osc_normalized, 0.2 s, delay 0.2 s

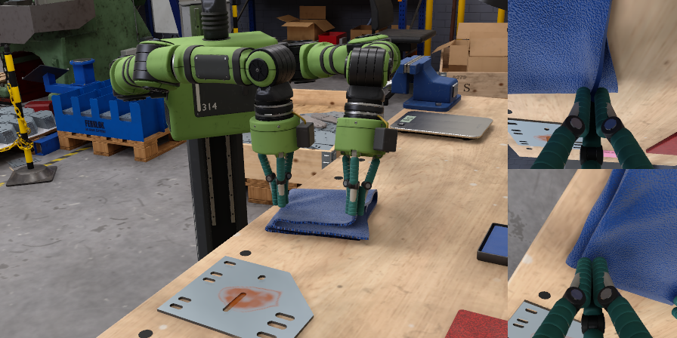R 600 0 929, 6 2 -100, -42 91 -1, 2. L 677 103 929, 26 -21 -94, 14 97 -17, 5. Camera 1522 -245 1342, -92 20 -35, 23 97 -5

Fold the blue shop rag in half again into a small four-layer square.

[0.047, -0.027, 0.008, 0.007, -0.024, -0.213, 0.29, 0.000, 0.000, 0.000, 0.000, 0.000, 0.000, 0.87]
